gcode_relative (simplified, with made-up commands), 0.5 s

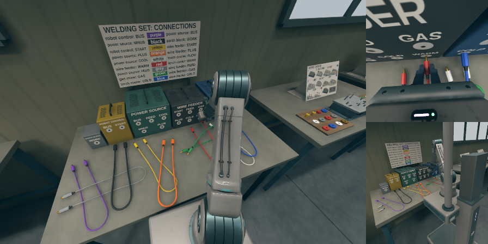R 637 -204 59, 47 3 -88, 6 -100 0, 15. Base. Camera 3 126 681, 71 -21 -67, -29 -96 0

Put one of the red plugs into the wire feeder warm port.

G91 G1 X23.0 Y1.0 Z0.1 A0.0 B0.0 C0.0 S0.0
M100 (base) -0.2 0.0 -0.1
